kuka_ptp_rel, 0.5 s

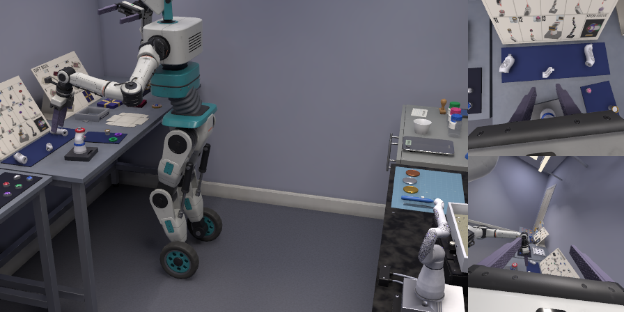R joints 69 21 -33 139 -115 64 21, 321 87 543, 28 96 -7, 94 -26 21, 128. L joints -26 67 34 108 -106 82 9, 397 510 130, 33 -6 -94, 7 -99 9, 52. Torso joints 385. Base. Camera -1066 2657 1041, 27 -88 -39, -96 -29 0

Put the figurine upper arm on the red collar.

R: PTP_REL {A1 0.03, A2 -0.05, A3 -0.05, A4 -0.06, A5 -0.03, A6 0.00, A7 -0.01}
L: PTP_REL {A1 22.93, A2 11.67, A3 -32.66, A4 -20.62, A5 10.46, A6 -13.60, A7 -26.13}
